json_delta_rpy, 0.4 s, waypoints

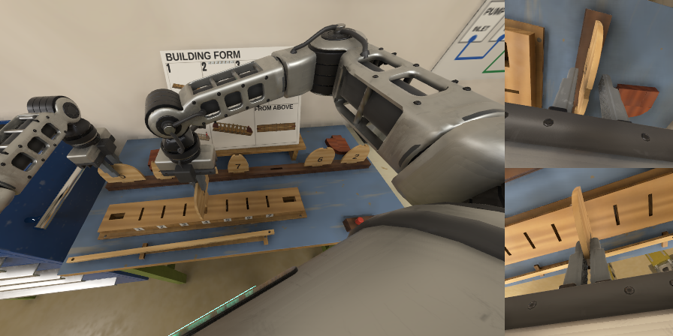R 378 -10 139, -1 0 -100, -38 -92 1, 6. L 593 220 84, 0 0 -100, 94 -33 0, 28. Base. Head -25 52. Camera 108 -32 505, 56 -26 -78, -43 -91 0

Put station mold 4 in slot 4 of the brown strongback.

{"right": {"position": {"x": -1.3, "y": 10.3, "z": -21.9}, "rotation": {"roll": 0.3, "pitch": -0.1, "yaw": 3.6}, "grip": 0.00}, "left": {"position": {"x": 0.0, "y": -0.2, "z": 0.0}}, "base": {"forward": -0.2, "left": 0.0, "turn_left": 0.0}}
